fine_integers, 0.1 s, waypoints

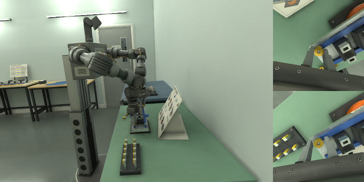R 448 -347 117, 0 0 -100, 14 99 0, 34. L 460 1 117, 0 1 -100, -62 -78 0, 24. Base. Camera 645 -1279 552, -17 96 -23, 98 16 -6
44832,-34708,11693,-2156,-31312,26,3426,46008,62,11661,-29612,10342,84,2411,0,0,0

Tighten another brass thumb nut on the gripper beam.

44895,-34742,11669,5619,-30883,33,3426,46238,-103,11661,-25977,17522,-67,11,5,1,-1
